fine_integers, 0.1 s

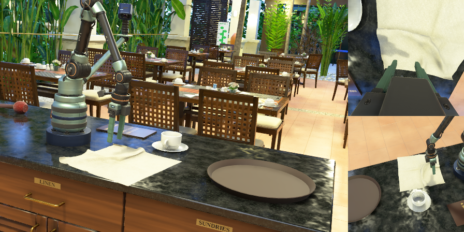R 232 -37 63, -11 2 -99, -11 -99 -1, 50. Camera 968 -1354 492, -35 91 -21, 92 37 8
23204,-3737,6269,-31212,1649,1682,5000

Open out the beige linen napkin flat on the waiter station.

23720,-1729,4870,-31323,-260,1557,5000
